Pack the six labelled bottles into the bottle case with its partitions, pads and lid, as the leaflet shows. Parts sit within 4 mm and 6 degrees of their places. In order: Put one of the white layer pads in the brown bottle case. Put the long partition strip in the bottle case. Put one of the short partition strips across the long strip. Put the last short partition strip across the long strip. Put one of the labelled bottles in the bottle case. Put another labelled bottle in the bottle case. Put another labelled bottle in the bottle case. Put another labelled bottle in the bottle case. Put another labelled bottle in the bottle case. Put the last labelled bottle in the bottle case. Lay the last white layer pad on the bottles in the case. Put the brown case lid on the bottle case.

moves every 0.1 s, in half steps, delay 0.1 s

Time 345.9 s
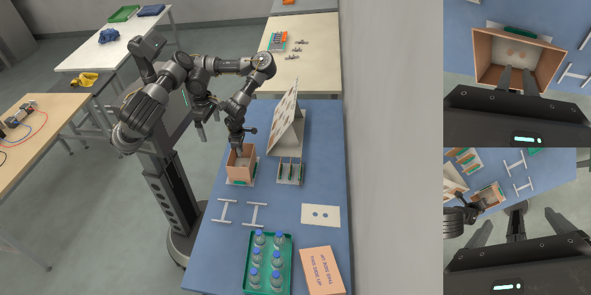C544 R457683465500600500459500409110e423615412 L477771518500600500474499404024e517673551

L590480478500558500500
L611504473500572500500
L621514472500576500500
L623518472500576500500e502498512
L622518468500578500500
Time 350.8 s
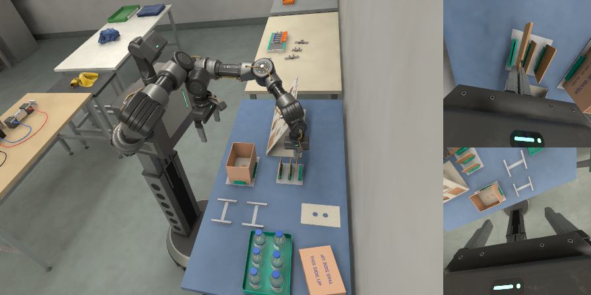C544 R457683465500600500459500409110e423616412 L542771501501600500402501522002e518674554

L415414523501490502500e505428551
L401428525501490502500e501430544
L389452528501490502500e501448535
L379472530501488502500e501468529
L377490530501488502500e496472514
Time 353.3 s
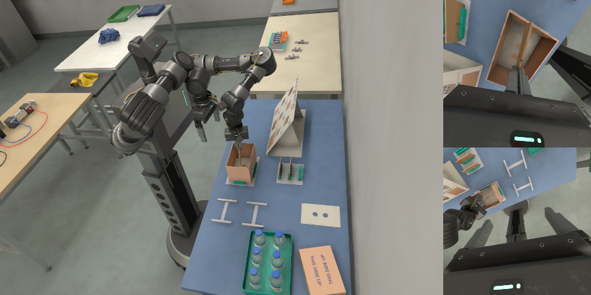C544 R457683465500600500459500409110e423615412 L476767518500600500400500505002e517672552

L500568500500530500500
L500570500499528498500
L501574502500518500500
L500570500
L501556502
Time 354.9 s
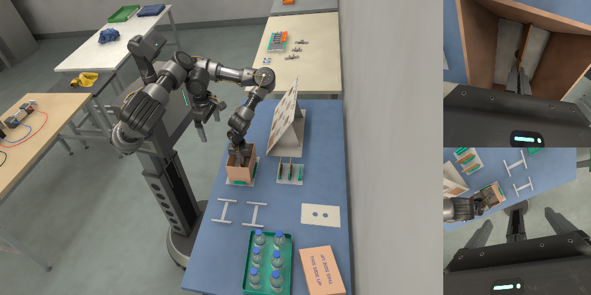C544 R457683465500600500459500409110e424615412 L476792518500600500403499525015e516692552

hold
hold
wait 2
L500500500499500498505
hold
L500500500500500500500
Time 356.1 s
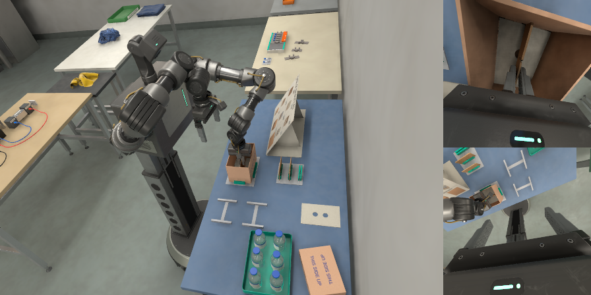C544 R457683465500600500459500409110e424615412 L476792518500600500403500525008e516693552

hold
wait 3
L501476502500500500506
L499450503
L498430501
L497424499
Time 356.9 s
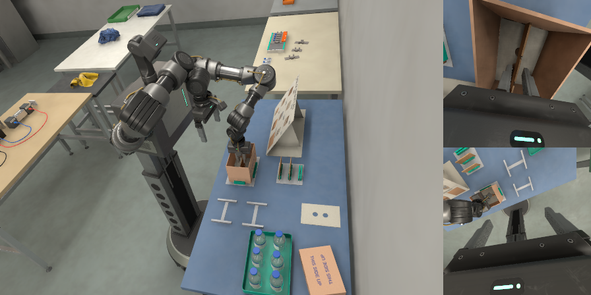C544 R457683465500600500459500409110e424615412 L476786518500600500403500525022e517689552

L501424497
L508424498
L526436496
L548450491500500500505
L578478488e509468543
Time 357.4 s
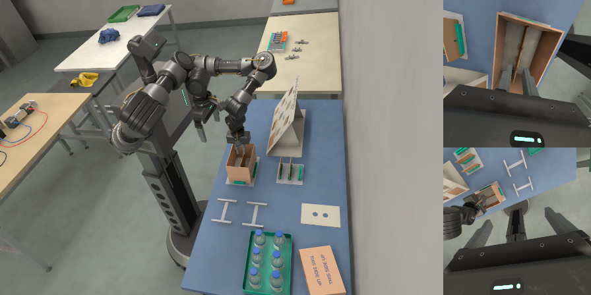C544 R456683465500600500459500409110e424615412 L478770517500600500403500525022e518674553

L600502485
L615522485
L617526484500500500497
L615528485
L612526484
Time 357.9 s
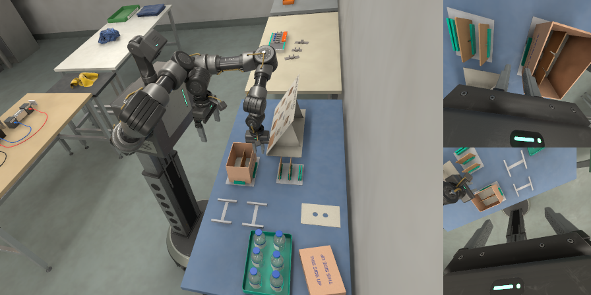C544 R457683465500600500459500409110e423615412 L502771513499600500403499525027e520672563

L610524484
L598524484
L568532489
L538538494
L512536498e499522490
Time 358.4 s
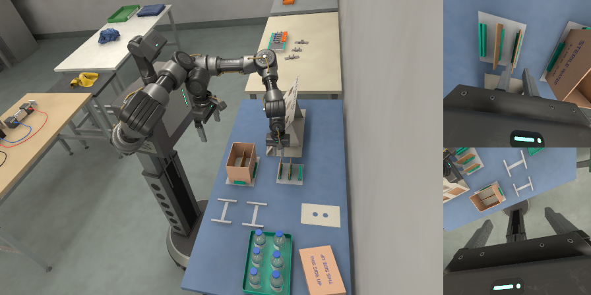C544 R457683465500600500459500409110e423615412 L525779510499600500403499525024e520678562

L502528499e498514492
L498516501
hold
hold
hold
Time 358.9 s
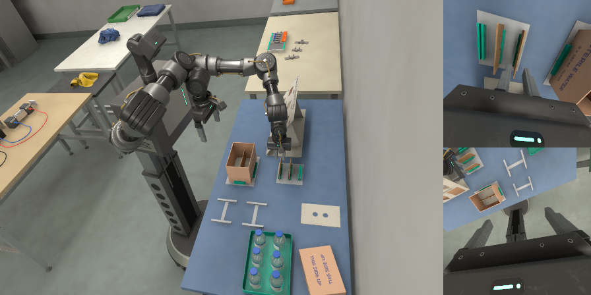C544 R457683465500600500459500409110e424614411 L525783510500600500403500525024e520680561

hold
L502518499
L502536499
L500550500
L500548500
L500540500
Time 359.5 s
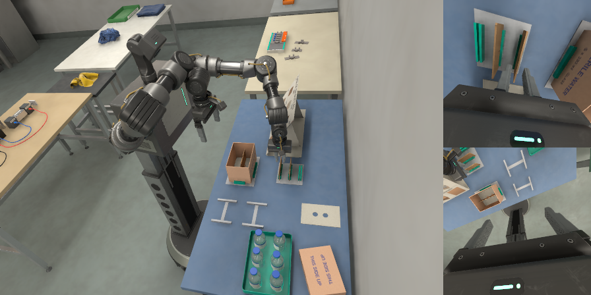C544 R457683465500600500459500409110e424614411 L525788510500600500403500525024e519684560

L500528500
hold
hold
L500500500
L500500500500500500476
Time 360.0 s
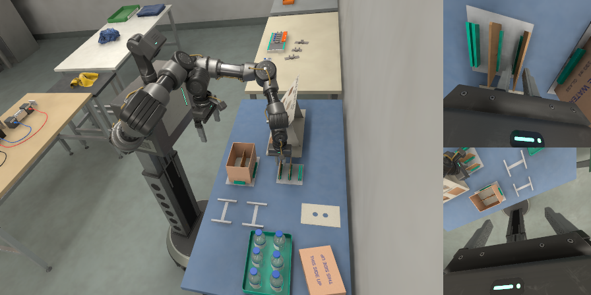C544 R457683465500600500459500409110e424614411 L525794510500600500403500525024e519688559

hold
hold
hold
hold
hold
hold
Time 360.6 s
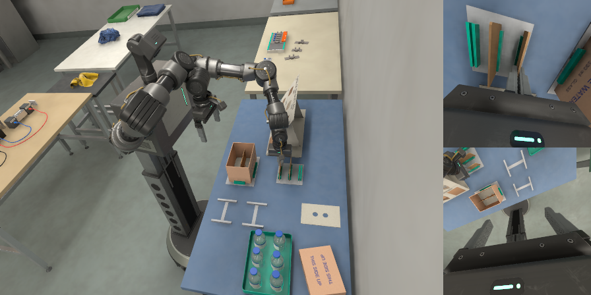C544 R457683465500600500459500409110e424614411 L525794510500600500403500525002e519688559

hold
L498476501
L496452501
L490430501
L476428503500500500500
L453426504
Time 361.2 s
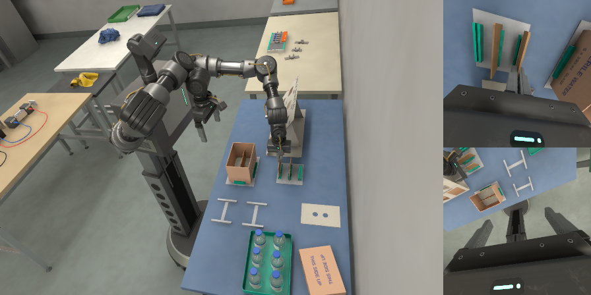C544 R457683465500600500459500409110e424614411 L524785510500600500403500525002e520683560

L432428509
L415430510
L407430510
L402432510e496450495
L399432511
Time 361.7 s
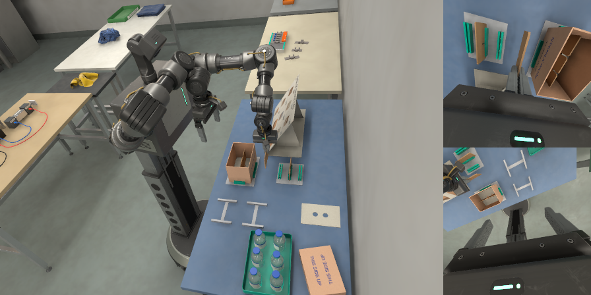C544 R457683465500600500459500409110e424614411 L507768512501600499403501525002e521672564

L399434511
L401438510501496502500
L417454509501474502500
L435472508501450502500
L452488507501430502500
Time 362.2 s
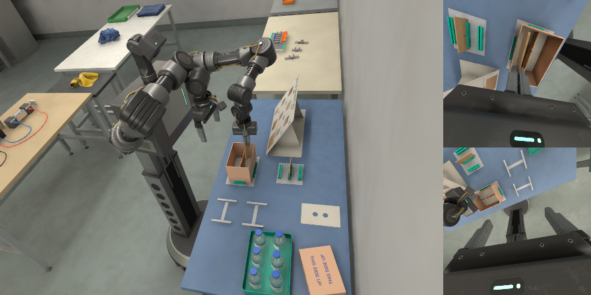C544 R456683465500600500459500409110e424614412 L485755515501600499401501516002e518661560

L459494504501422502500e492492473
L463498503501418502500e492494473
L463500503500416500500e486480469
L463502503500418500500e483474467
L468502504500424500500e483476467
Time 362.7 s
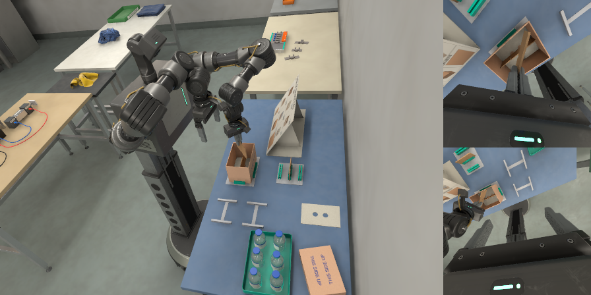C544 R457683465500600500459500409110e424614411 L476754516500600499411500454002e516659554

L475508501501444502500
L484522501501464502500
L494528500
L498526501500494500500
L500516500
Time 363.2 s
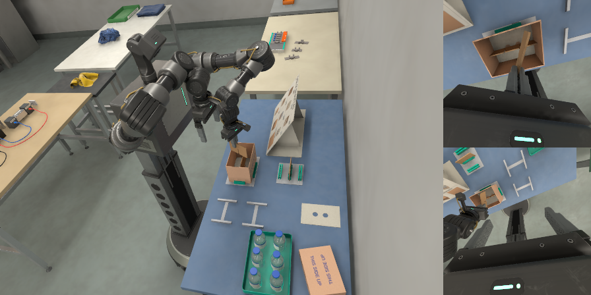C544 R457683465500600500459500409110e424614411 L472757516500600500433500426002e515659548

hold
hold
hold
hold
L503512501
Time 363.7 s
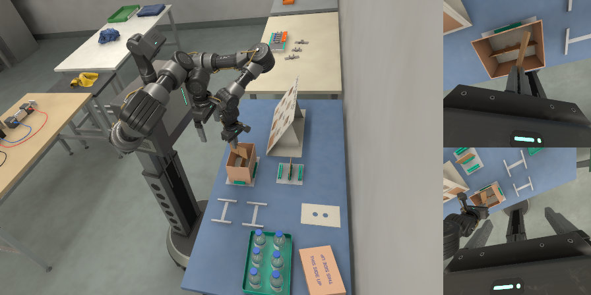C544 R456683465500600500459500409110e424614411 L471759516500600500433500426002e515661548

L503524501
L501536502
L500540500500496500500
L499542498500490500500
L497540497500484500500
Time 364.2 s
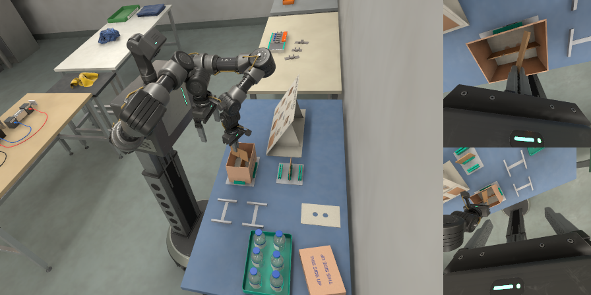C544 R457683465500600500459500409110e424614411 L472766516500600500434500425002e515667547

L497534499500486500500
L498526501500488500500
L500520500
L500516500
hold
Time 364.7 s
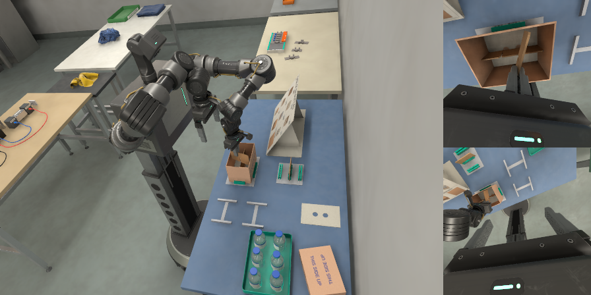C544 R457683465500600500459500409110e424614411 L471773516500600500441500419002e515675546

hold
hold
L498502501500492500500
L496506499500484500500
L496508499500478500500
L497508499500476500500
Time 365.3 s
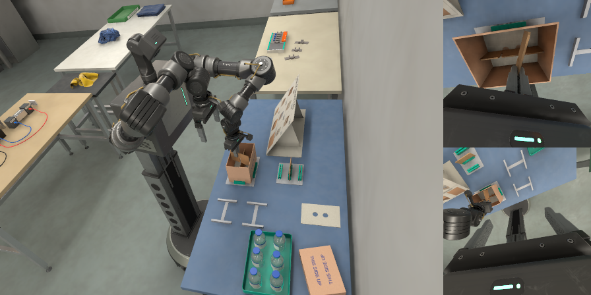C544 R457683465500600500459500409110e424614411 L471774516500600500444500417002e515676546

L499508498500476500500
L499508496500476500500
L499508496500474500500
L499508496500474500500e498504494
L499506496500482500500
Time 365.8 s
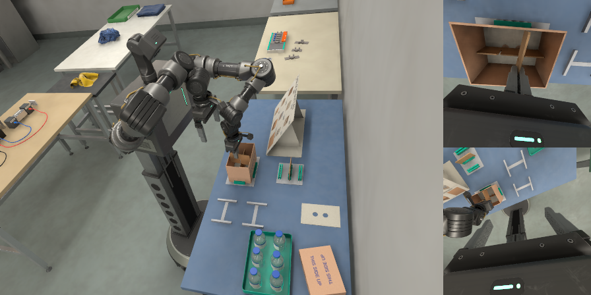C544 R457683465500600500459500409110e424614411 L471776515500600500462500407002e515678546

hold
hold
hold
hold
L498508501500494500500
L497516499500490500500
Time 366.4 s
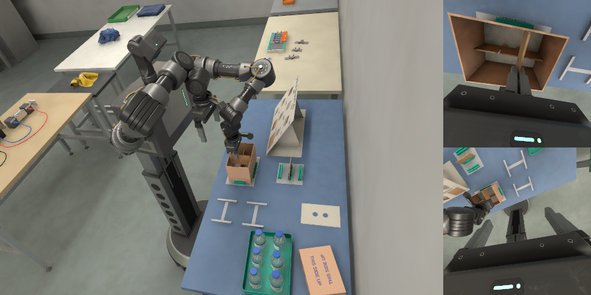C544 R457683465500600500459500409110e424615412 L471776515500600500470500405002e515679545

L499524496500490500500
L500526494
L498524492
L498520492
L498516494
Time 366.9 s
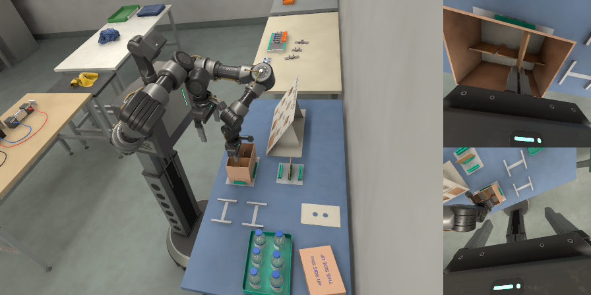C544 R457683465500600500459500409110e424615412 L470781514499600500475500403002e514683544

L499516496
L499520496
L499526498
L499530498
L500532500
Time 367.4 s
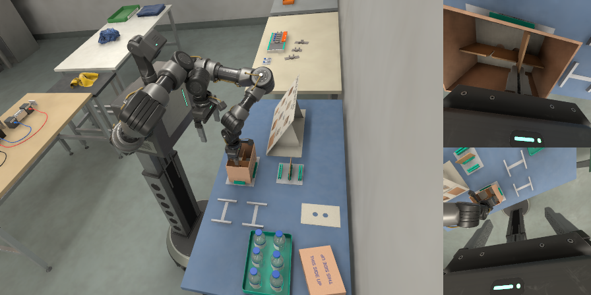C544 R457683465500600500459500409110e424615412 L470786512500600500475500403002e514687543

L500528500
L498524501
hold
hold
L500500500
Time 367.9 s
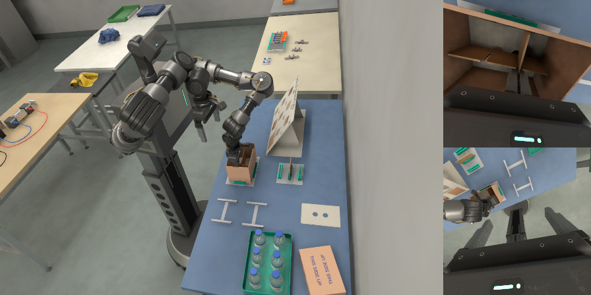C544 R457683465500600500459500409110e424615412 L470792512500600500475500403002e513693544

hold
hold
L500500500500500500514
L500500500500500500510
hold
hold
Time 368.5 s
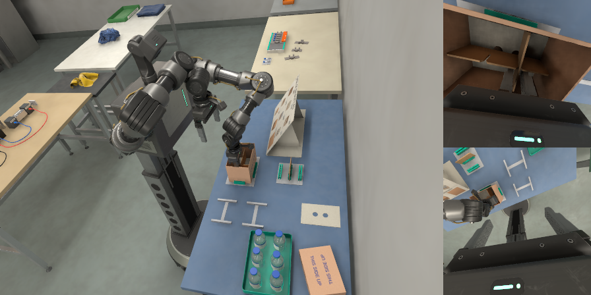C544 R457683465500600500459500409110e424615412 L470792512500600500475500403012e513693544

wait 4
L500474500
L500448500
L501426502
L501422502e505424496
L504418501e501420497
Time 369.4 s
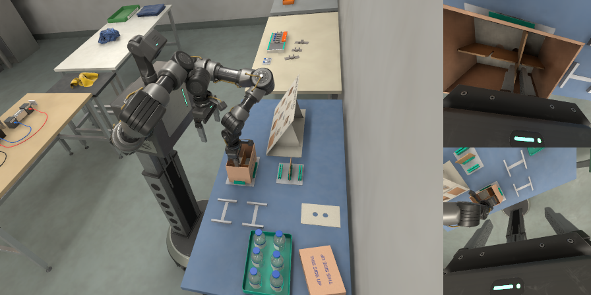C544 R457683465500600500459500409110e424615412 L470784512500600500475499403012e514687544

L510420499500502500512
L529434497500516500500
L553454496500536500500
L584480495502560499500
L610502495502574499500
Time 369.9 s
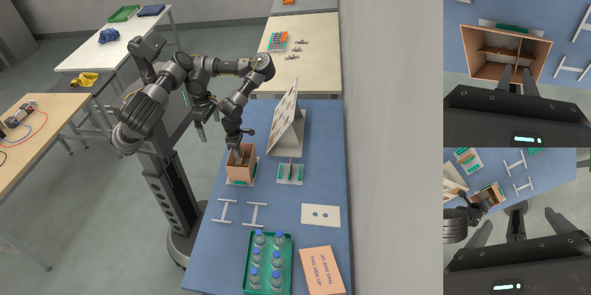C544 R456683465500600500459500409110e423615412 L475768512500600499465499406024e516670547

L622518495500582500500e515498556
L625522492500584500500e512498544
L627522491499586498500e507496529
L627520490499586498500e505498517
L627520490499586498500e502498506
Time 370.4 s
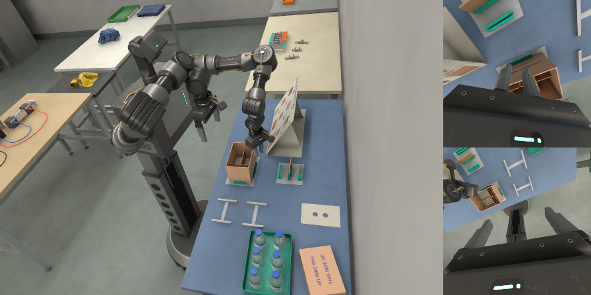C544 R457683465500600500459500409110e423615412 L505771510500600500413500452024e519669559

L625520490500584500500e498500492
L623522491500584500500e497508482
L613518492497576499500e497522484
Re504496499 L584528495497558499500e500540487
L549538495499536498500e501552491
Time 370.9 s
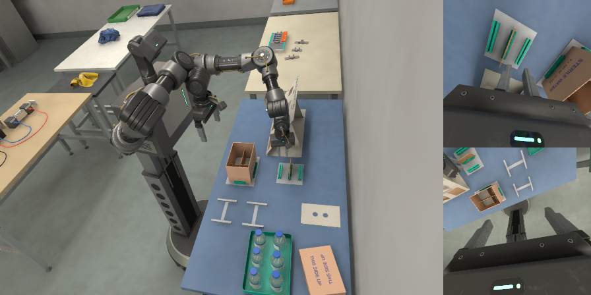C544 R457683465500600500459500409110e423615412 L533776508500600500401500514024e519673557

L518536497
L504532499
L498516501
L498508501500500500500
hold
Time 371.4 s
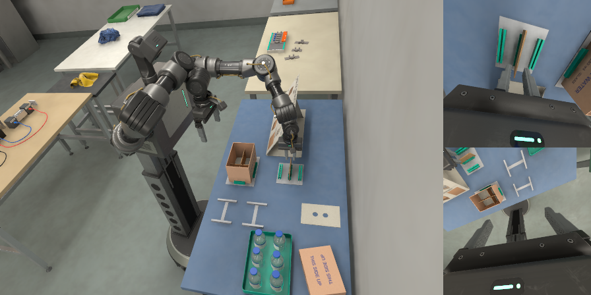C544 R457683465500600500459500409110e423615412 L537783507500600500403500525024e519679555

hold
hold
L500516500
L499534498
L499548498
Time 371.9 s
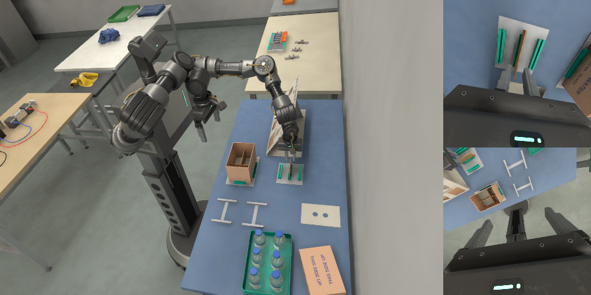C544 R457683465500600500459500409110e423615412 L537786507500600500403500525024e518681554

L501548497
L500538500
L500526500
L500512500
hold
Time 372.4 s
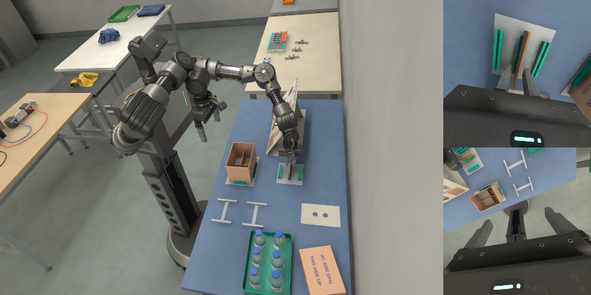C544 R457683465500600500459500409110e423615412 L537794507500600500403500525024e517687552

L500500500
L500500500500500500476
hold
hold
hold
hold
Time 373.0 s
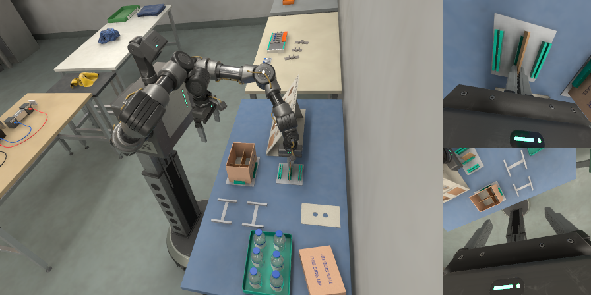C544 R457683465500600500459500409110e423615412 L537794507500600500403500525003e517687552

hold
L498474501
L494450502
L487428504
L472428511
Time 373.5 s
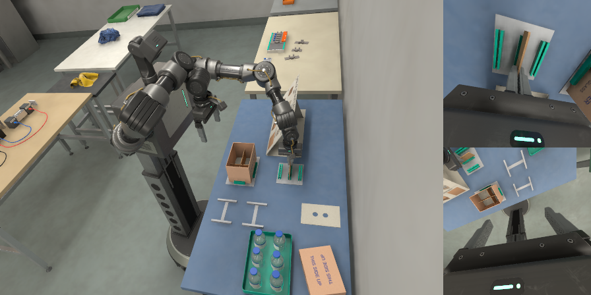C544 R457683465500600500459500409110e423615412 L537788507500600500403500525002e518682555

L447426517
L422430525
L404434528
L400438529
L396440530
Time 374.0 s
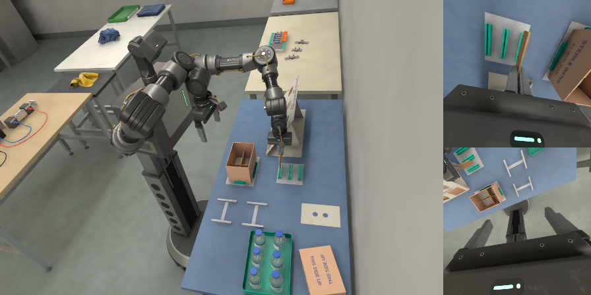C544 R457683465500600500459500409110e423615412 L522772512501600500403501525002e520669565

L394442531
L393442532e495452510
L394444531501498502500e492450500
L402452529501488502500
L412464526501474502500
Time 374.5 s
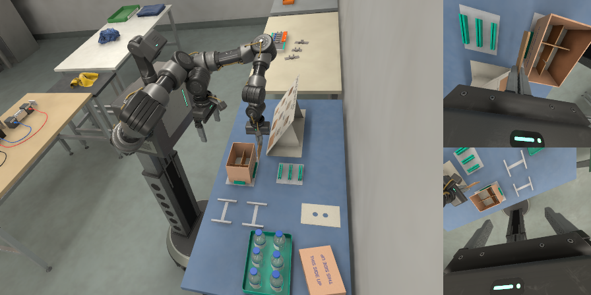C544 R457683465500600500459500409110e423615412 L500759518501600499403501525002e519660568

L435476518501452502500
L456488512501430502500
L467496508501416502500
L471500507501414502500
L469500508500414500500e495494478
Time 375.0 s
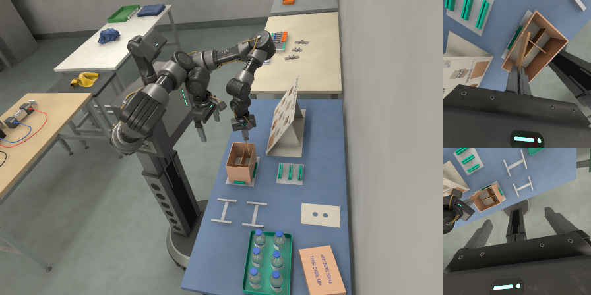C544 R457683465500600500459500409110e423615412 L485754523500600499401500483002e518656565

L469500508500414500500e495490477
L469500508500412500500e492490475
L469502508501414502500
L471500509501414502500
L473500508500420500500
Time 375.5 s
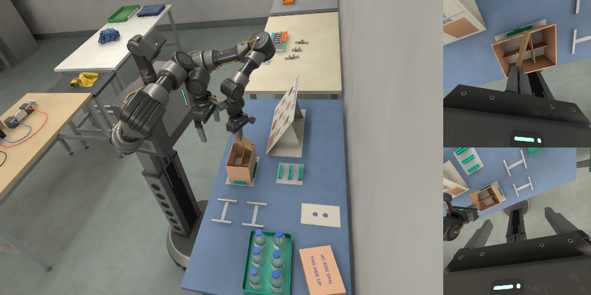C544 R456683465500600500459500409110e424615412 L478754525500600500436500423002e517655561

L479512507502438499500
L485524505502462499500
L492528502500482500500
L498526501
hold
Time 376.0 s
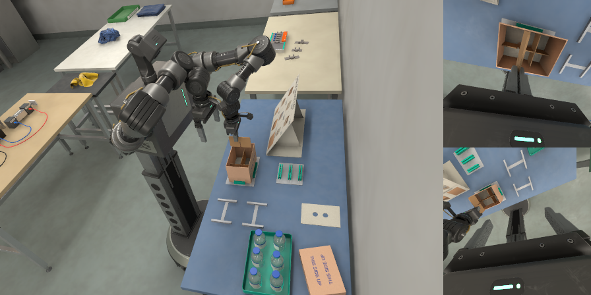C544 R456683465500600500459500409110e424615412 L473757526500600500474500403002e517658556

L501506502500500500500
hold
hold
L500500500
L500508500
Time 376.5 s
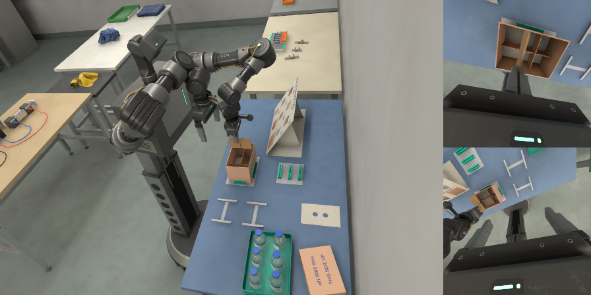C544 R457683465500600500459500409110e424615412 L473759526500600500475500403002e517660556

L499520498
L499530498501500502500
L499536498
L500542500
L499552503e501546491
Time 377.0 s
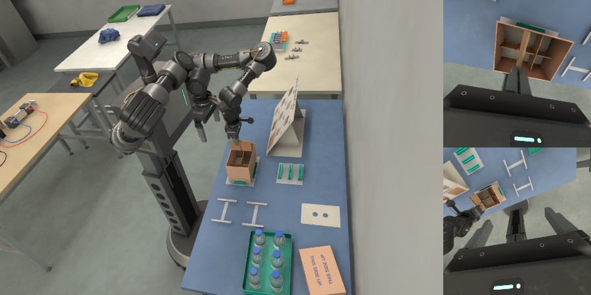C544 R457683465500600500459500409110e424615412 L473765526499600500475500403002e518667555

L499552503
L498544501
L499532498
L500528500
L500532500
